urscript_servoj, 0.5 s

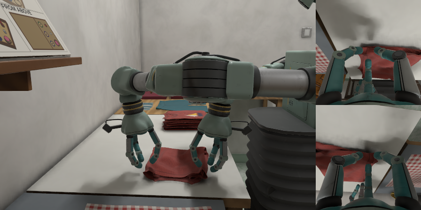R joints 79 -7 -80 104 -159 136 169, 379 124 49, 17 0 -99, 39 92 7, 31, tips 0 -24 147, 21 12 146, -21 12 146. L joints 96 19 -101 68 -110 109 -44, 567 118 50, -17 0 -99, 54 -84 -9, 32, tips 0 24 146, 21 -12 146, -20 -12 146. Torso joints 237. Base. Camera 425 864 368, 13 -97 -20, -99 -12 -2
servoj([1.3834, -0.1205, -1.3882, 1.8179, -2.7691, 2.3696, 2.9434]) # right
rq_move(199) # right
set_thumb([0.000, -0.024, 0.147]) # right
set_index([0.021, 0.012, 0.146]) # right
set_middle([-0.021, 0.012, 0.146]) # right
servoj([1.6693, 0.3237, -1.7573, 1.1846, -1.9178, 1.9080, -0.7738]) # left
rq_move(198) # left
set_thumb([0.000, 0.024, 0.146]) # left
set_index([0.021, -0.012, 0.146]) # left
set_middle([-0.020, -0.012, 0.146]) # left
set_torso([0.237])
set_base([0.000, 0.000, 0.0000])

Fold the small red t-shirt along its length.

servoj([1.3447, -0.1142, -1.4133, 1.8060, -2.8012, 2.3401, 2.9629]) # right
rq_move(198) # right
servoj([1.6298, 0.3279, -1.7620, 1.2021, -1.9229, 1.8680, -0.7963]) # left
rq_move(197) # left
set_thumb([0.000, 0.024, 0.147]) # left
set_middle([-0.021, -0.012, 0.146]) # left
set_base([0.000, 0.000, -0.0004])
